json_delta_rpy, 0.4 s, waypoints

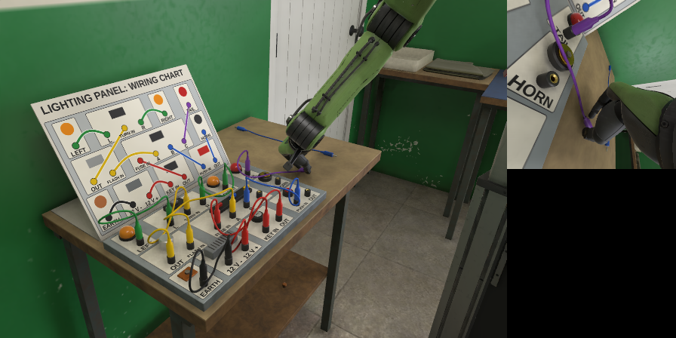R 11 -537 836, -59 1 -81, -2 -100 0, 11, tips 16 29 124, 15 65 125, 6 44 74, -10 40 66. Camera 697 133 1332, -54 -70 -47, -79 61 1

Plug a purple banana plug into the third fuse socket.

{"arm": {"position": {"x": 0.8, "y": 0.6, "z": -1.0}, "grip": 0.06, "thumb": {"thumb_x": -1.0, "thumb_y": 4.0, "thumb_z": 0.0}, "index": {"index_x": 0.0, "index_y": -4.0, "index_z": 0.0}, "middle": {"middle_x": -0.1, "middle_y": 0.2, "middle_z": 0.2}, "ring": {"ring_x": 0.0, "ring_y": 0.0, "ring_z": 0.1}}}
